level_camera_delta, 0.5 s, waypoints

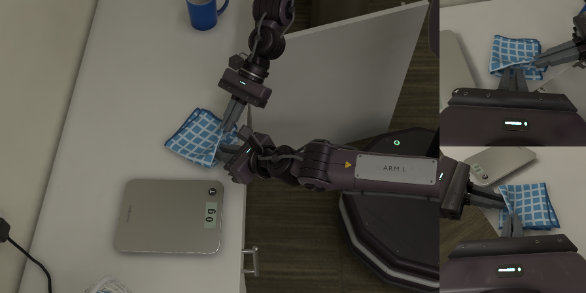R -64 977 695, -48 62 -62, -79 0 61, 2. L -75 987 628, -66 54 52, 62 0 78, 12. Camera 1734, -7 84 55, 100 8 0

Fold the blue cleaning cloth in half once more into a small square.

R504501497500500500499 L501504499499500499500
